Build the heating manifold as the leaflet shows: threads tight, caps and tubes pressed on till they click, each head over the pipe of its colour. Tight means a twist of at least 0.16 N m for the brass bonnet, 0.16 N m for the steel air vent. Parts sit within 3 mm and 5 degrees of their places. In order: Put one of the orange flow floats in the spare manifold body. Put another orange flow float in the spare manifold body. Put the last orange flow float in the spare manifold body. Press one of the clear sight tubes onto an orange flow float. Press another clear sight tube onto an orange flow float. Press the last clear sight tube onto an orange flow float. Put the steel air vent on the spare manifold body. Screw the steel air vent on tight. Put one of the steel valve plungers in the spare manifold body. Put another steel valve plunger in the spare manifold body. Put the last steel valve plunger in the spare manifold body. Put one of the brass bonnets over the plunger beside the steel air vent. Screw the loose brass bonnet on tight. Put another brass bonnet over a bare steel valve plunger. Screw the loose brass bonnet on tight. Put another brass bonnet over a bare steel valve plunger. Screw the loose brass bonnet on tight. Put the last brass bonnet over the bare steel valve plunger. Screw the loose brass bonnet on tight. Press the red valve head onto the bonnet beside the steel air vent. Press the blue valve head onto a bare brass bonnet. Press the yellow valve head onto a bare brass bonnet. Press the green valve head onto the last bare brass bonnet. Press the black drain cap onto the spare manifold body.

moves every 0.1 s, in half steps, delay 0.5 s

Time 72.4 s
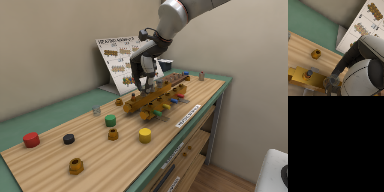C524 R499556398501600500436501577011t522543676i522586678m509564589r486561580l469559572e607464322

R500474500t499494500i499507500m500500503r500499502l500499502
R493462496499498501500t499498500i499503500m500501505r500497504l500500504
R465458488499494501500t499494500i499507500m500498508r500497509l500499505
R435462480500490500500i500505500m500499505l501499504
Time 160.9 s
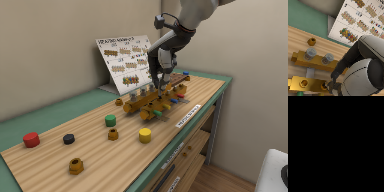C524 R514548386500600500450500587000t521552676i523580678m509564589r485560580l469559572e624465311

R501506501
R501508501
R501508501
R501508501
R503508500
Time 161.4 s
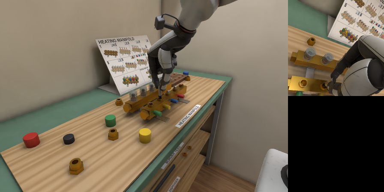C524 R515549386500600500450500587000t521552676i523580678m509564589r485560580l469559572e624465311

R501510499
R500508500
R501508501t503513497r500501499
R503508500
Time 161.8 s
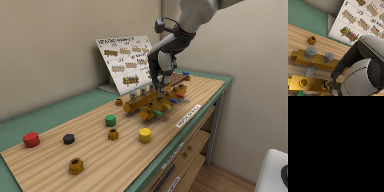C524 R515550386500600500450500587000t521552676i523580678m509564589r485560580l469559572e624464311

R501510499
R501510501
R501510501
R501508499
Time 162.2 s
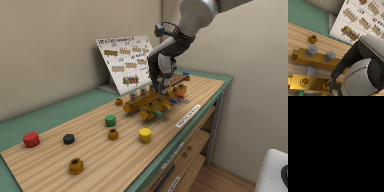C524 R515552386500600500450500587000t521552676i523580678m509564589r485560580l469559572e623464312

R501510499
R501510501
R500508503
R499506501
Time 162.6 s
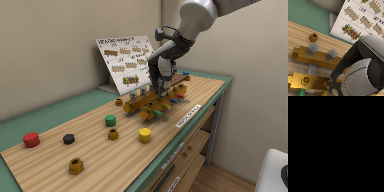C524 R515555386500600500450500587000t522552676i523580677m509564589r486561580l469559572e623464312

R500506500
R501498501
R501498501
hold
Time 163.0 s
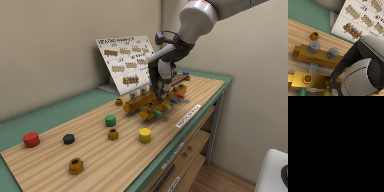C524 R515557386500600500450500587000t522552676i523580677m509564589r486561580l469559572e623464312

hold
hold
hold
R501500501501498501500t501510497i501492497
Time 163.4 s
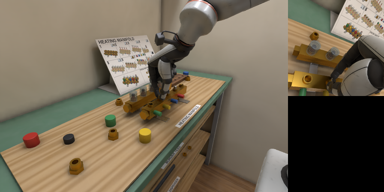C524 R515557386500600500450500587000t522551677i523580677m509564589r486561580l469559572e622464312

Rt500503499i500498499
R501498501501498501500t500499500i500501500
Rt500499500i500501500
R500494500t500498500i500502500
R500488500t500498500i499502500
R502476504t500494500i499506500m500500503r500499502l500499502
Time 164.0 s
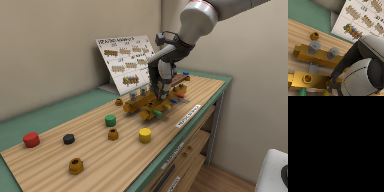C524 R515557386500600500449500586000t522551677i523580677m509564589r486561580l469559572e623464312

R503462511t500497500i499504500m500497505r500500505l501498505
R511448536t500495500i499507500m500499505r500498505l500498504
R521442561m499499509r500498509l501498508
R526454579r500498507
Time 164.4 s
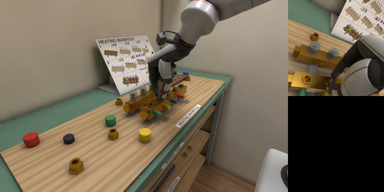C524 R515556386499600501449499586003t522549677i523582678m509564589r486561580l469559572e623464312

R529472590m499500504r500499507l501499505
R528488595m500500503r500500503l501500503
R530494599501498499500m500499505r500500502
R531498595i500499500r500499502
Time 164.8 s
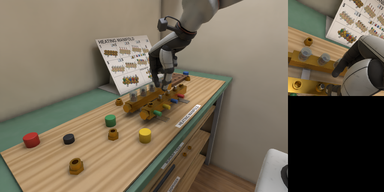C524 R516547392499600501449499586010t521544677i522588677m510562594r486559585l469557577e624465311

R532500596m500500503r500499501l500500501
R531500597
R530502602m500501501
R530502602
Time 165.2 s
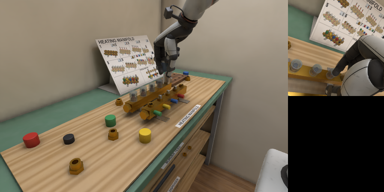C524 R522542411499600500448500586013t521542677i522592678m509562601r486558592l470556583e618464313

R528506600
R530514596
R531526595503500500500
R526542576
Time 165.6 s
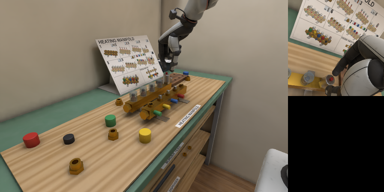C524 R528542432500600499448500585012t521542677i522591678m509561605r486557594l470556584e610464322

R517554553504500501500
R509548526
R503532508
R501514499
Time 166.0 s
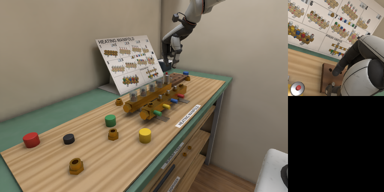C524 R535544454500600499447501585013t521542677i522591678m509562605r486557594l470556584e603466336

R500502497501500501500
hold
hold
hold
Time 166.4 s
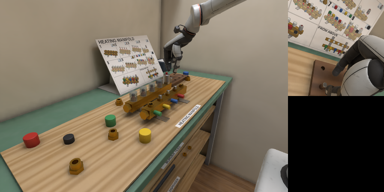C524 R538555465500600500447500585013t521542677i522591678m509562605r486557594l470556584e600469347

hold
hold
R501498496
hold
hold
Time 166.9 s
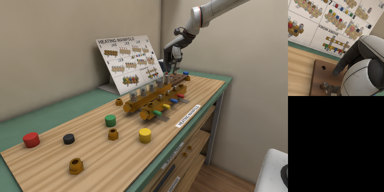C524 R538556465499600501447499585013t521542677i522591678m509562605r486557594l470556584e600469347

hold
R503518497
R503536497
R503544497
R501536499
R501524499
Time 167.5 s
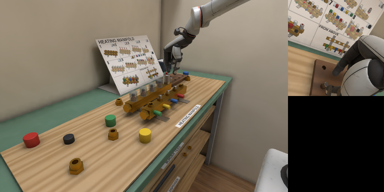C524 R538556464499600501447499585013t521542677i522591678m509562605r486557594l470556584e601469346

R501510499
hold
hold
hold
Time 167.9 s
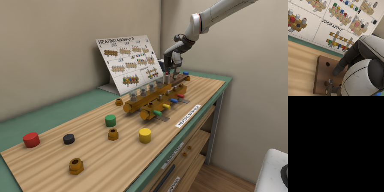C524 R538563464499600500447499585013t521542677i522591678m509562605r486557594l470556584e600470348

Rt500505500i500496500
hold
Rt500505500
Rt500505500i500496500
Rt500504500i500496500
Rt500504500
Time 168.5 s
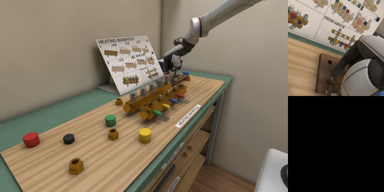C524 R538566464499600501447499585012t521542677i522591678m509562605r486557594l470556584e600470348

Rt500505500i501496500
Ri501496500
R501488499t500502499i500498499
R500468497t501507497i501493497m500500497r500501498l501500498
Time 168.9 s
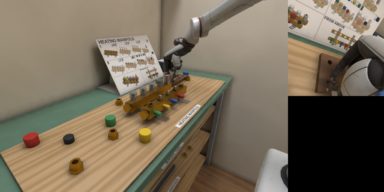C524 R538566464499600501447499585005t522548677i522587678m509562605r486557594l470556584e600470348

R500438494t501513495i502488495m500499495r500500496l501501496
R497410492t501515495i502487496r500500496
R493396483m500500495r500500496l501501496
R488396471499498499500m500500495r500500496l501501497
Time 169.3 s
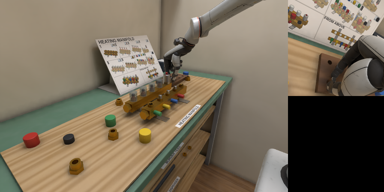C524 R538566464499600501447499585000t522552677i523583678m509562605r486557594l470556584e600470348

R481414449499496499500t502513496r500500496l501501497
R476442425m500500496r500501496l500501497
R471470407500496500500m500500496r500501496l500500497
R466488397m500500496r500501496l500501497
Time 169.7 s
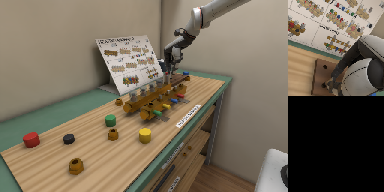C524 R538554463499600501447499585000t521553676i523582677m509561601r486557590l470557581e601469345

R464498393m500500496r500501496l500501497
R466500394497496500500
R466498394t503513496m500501497r499502498l500501498
R464496393497496500500
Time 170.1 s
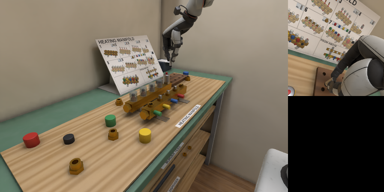C524 R534536453499600501446499584000t521553676i523582678m509561596r486557586l470558577e604466336

R461496396499496499500m500502498r499502499
R460498397
R462500399496496499500
R463502397
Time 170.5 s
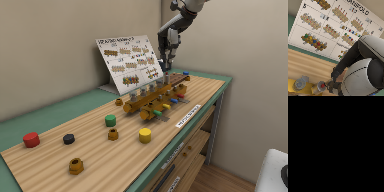C524 R526535431499600502444498583000t521553676i523582678m509562592r486558581l469559573e610464322

R466510397497496500500
R466520400497496500500
R469532411
R474548426497496500500
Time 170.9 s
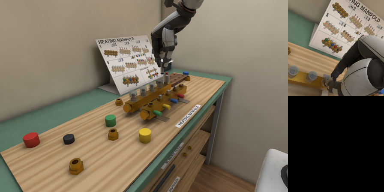C524 R518534408500600502443498582000t522553676i523582678m510564589r486560580l469560572e618464313

R484552451
R492542476
R498526493
hold
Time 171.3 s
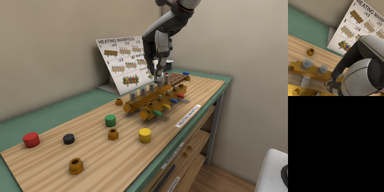C524 R510536386500600502441498580000t522553676i523582678m510564589r486560580l469560572e624465311

hold
hold
R501500501
hold
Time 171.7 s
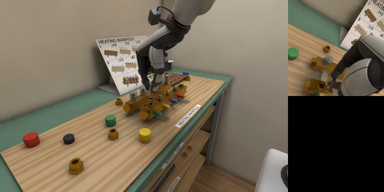C524 R506546374500600502439499579000t522553676i523582678m510564589r486560580l469560572e625464313

R500504500
R500506500
R500510500
R501510501
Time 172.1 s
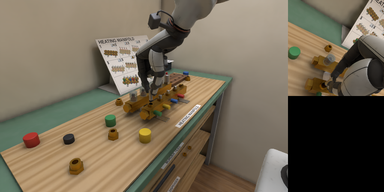C524 R506547374500600501439499579000t522553676i523582678m510564589r486560580l469560572e625464313

R501510501
R501508501
R501508501
R503508500
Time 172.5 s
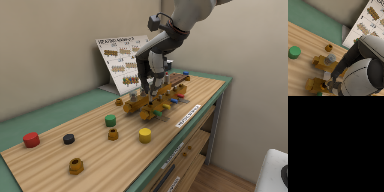C524 R506549374500600501439499579000t522553676i523582678m510564589r486560580l469560572e624464313

R501508499
R500508500
R500508500
R501508501
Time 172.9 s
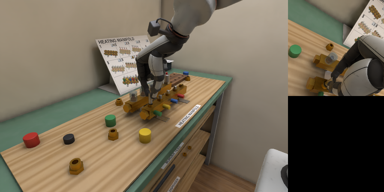C524 R506551374500600501439499579000t522553676i523582678m510564589r486560580l469560572e624464313

R501508499
R501508499
R500508500
R501508501
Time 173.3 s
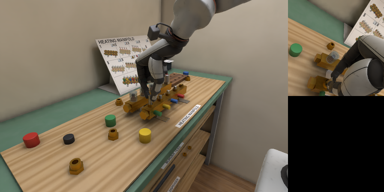C524 R505553374500600501439499579000t522553676i523582678m510564589r486560580l469560572e623464314

R501508501
R501508499
R501510499
R500508500
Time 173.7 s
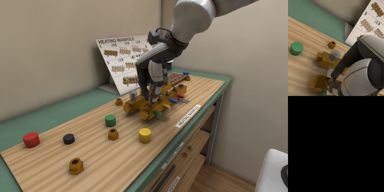C524 R505555374500600501439499579000t522553676i523582678m510564589r486560580l469560572e623464314

R501506501
R501500501t504514496r500501499
hold
hold
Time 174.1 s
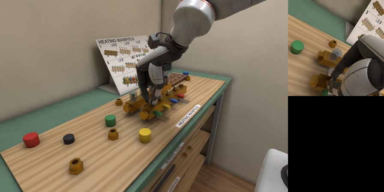C524 R506557374500600501439499579000t521553676i523582678m510564589r486560580l469560572e622464314

hold
R500500500
hold
Rt502507498i501493498
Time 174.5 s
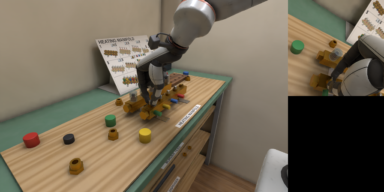C524 R506557374500600501439499579000t522553676i523582678m510564589r486561580l469560572e622464314

R501500501499498501500t500501500i500499500
R501498501t500499500i500501500
Rt500498500i500501500
R501496501t500498500i500502500
R501492501t500498500i499503500
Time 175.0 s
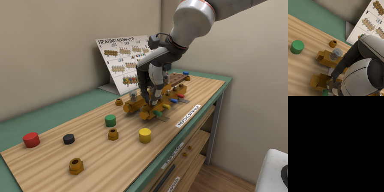C524 R506557374500600501439499579000t522553676i523582678m510564589r486561579l469560572e622464314

R503480503t500494500i499505500m500500503r500499502l500499502
R505466507m500498509r500497509l501497507
R514452523500504500500m500499506r500499507l500498505
R528442549500512500500t500492500i500507500m499499510r500499504l501498508
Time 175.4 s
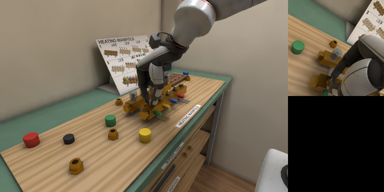C524 R506557374499600500438500579001t522551677i523583678m510564589r486561579l469560572e622464314

R542446573500518500500t500492500i500507500m499500508r500500503l501499506
R552462586500522500500
R556482590499524499500i499503500m500500503r500500503
R558492594500524497500m500500502r500500503l500500502
